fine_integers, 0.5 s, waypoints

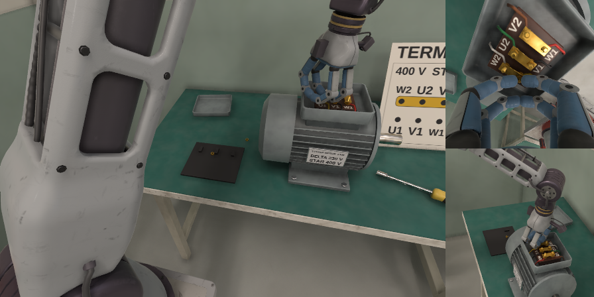R 795 -285 229, -5 13 -99, -80 -60 -4, 5, tips 19 -10 131, 18 10 130, -18 6 129, -18 -6 129. Base. Camera 275 -214 535, 70 23 -68, 25 -96 -7
79454,-28516,22872,-27191,13634,1602,453,1866,-1031,13066,1842,1022,13023,-1842,640,12919,-1842,-620,12937,0,0,0

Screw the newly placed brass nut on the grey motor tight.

80038,-28131,22669,-23610,17158,84,0,1864,-671,12862,1842,334,12706,-1842,305,12722,-1842,-326,12808,9,1,0
